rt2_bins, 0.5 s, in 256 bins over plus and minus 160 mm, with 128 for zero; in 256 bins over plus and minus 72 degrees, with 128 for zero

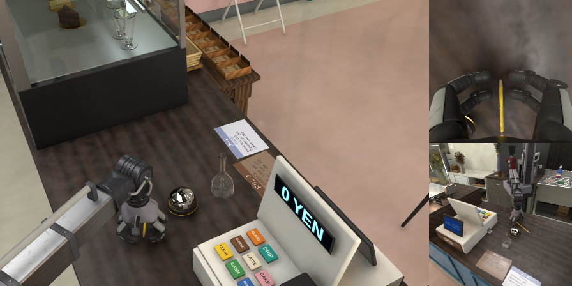R 242 673 2, 0 0 -100, -95 -32 0, 26, tips 18 -21 131, 18 21 131, -18 21 131, -18 -21 131. Camera 645 -31 1036, -21 72 -66, 96 28 1

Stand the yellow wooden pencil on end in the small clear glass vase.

0 128 128 125 128 128 128 203 128 128 128 128 128 128 128 128 128 128 128 128
